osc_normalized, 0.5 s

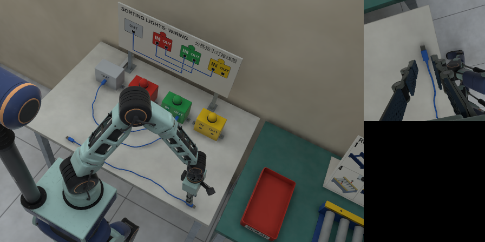R 258 -364 90, 0 -11 -99, -100 1 0, 30. Base. Camera -347 -420 1468, 55 16 -82, 45 -88 13

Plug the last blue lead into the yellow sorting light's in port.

[0.003, -0.003, -0.252, 0.000, 0.000, 0.000, 0.57, 0.000, 0.000, 0.000]
